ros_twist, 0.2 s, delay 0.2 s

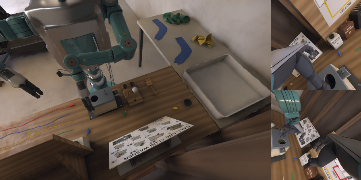R 419 -243 372, 17 13 -98, 80 56 21, 35, tips 15 22 124, 24 71 125, 6 72 125. L 459 -60 232, 0 2 -100, -100 0 0, 96, tips 15 22 117, 21 -115 119, 4 -116 120. Base. Camera 853 53 863, -47 21 -86, 40 92 0

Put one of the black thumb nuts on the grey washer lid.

right_twist: {linear: {x: 0.007, y: 0.080, z: 0.001}, angular: {x: 0.09, y: 0.02, z: 0.00}}
right_gripper: {position: 0.036}
right_thumb: {thumb_x: 0.000, thumb_y: -0.005, thumb_z: 0.000}
right_index: {index_x: 0.000, index_y: 0.014, index_z: 0.000}
right_middle: {middle_x: 0.000, middle_y: 0.005, middle_z: 0.000}
left_twist: {linear: {x: -0.009, y: 0.033, z: 0.017}, angular: {x: -0.03, y: -0.03, z: -0.09}}
left_gripper: {position: 0.096}
left_thumb: {thumb_x: 0.000, thumb_y: 0.000, thumb_z: 0.000}
left_index: {index_x: 0.000, index_y: 0.000, index_z: 0.000}
left_middle: {middle_x: 0.000, middle_y: 0.000, middle_z: 0.000}
cmd_vel: {linear: {x: 0.001, y: -0.002}, angular: {z: 0.00}}
